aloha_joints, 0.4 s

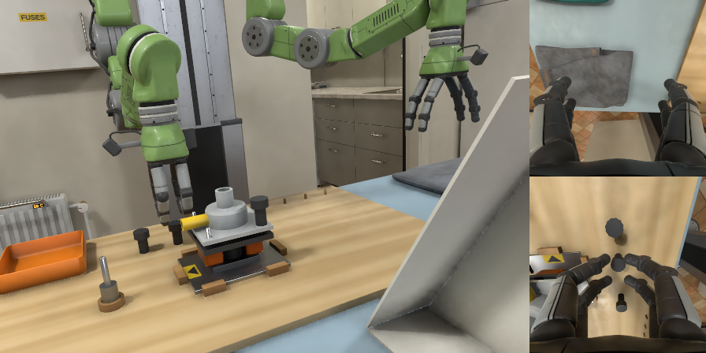R joints -1 -7 25 96 117 151 -59, 444 -189 70, 1 0 -100, -100 5 -1, 18, tips 19 -17 147, 18 17 147, -18 17 147, -18 -17 147. L joints 25 -8 70 49 123 144 -173, 478 386 153, 0 0 -100, 0 -100 0, 126, tips 18 74 147, 18 -74 147, -18 -74 147, -18 74 147. Torso joints 808. Base. Camera 1091 -290 280, -89 38 -25, 41 91 -9
[0.443, -0.144, 1.223, 0.858, 2.144, 2.516, -3.011, 1.00, 0.018, 0.074, 0.147, 0.018, -0.074, 0.147, -0.018, -0.074, 0.147, -0.018, 0.074, 0.147, -0.022, -0.118, 0.441, 1.674, 2.046, 2.638, -1.028, 0.15, 0.019, -0.017, 0.147, 0.018, 0.017, 0.147, -0.018, 0.017, 0.147, -0.018, -0.017, 0.147, 0.808, 0.000, 0.000, 0.000]

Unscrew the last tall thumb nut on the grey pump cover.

[0.443, -0.144, 1.223, 0.858, 2.145, 2.516, -3.011, 1.00, 0.018, 0.074, 0.147, 0.018, -0.074, 0.147, -0.018, -0.074, 0.147, -0.018, 0.074, 0.147, -0.065, -0.019, 0.525, 1.558, 1.821, 2.886, -0.559, 0.15, 0.019, -0.017, 0.147, 0.018, 0.017, 0.147, -0.018, 0.017, 0.147, -0.018, -0.016, 0.147, 0.808, 0.000, 0.000, 0.000]
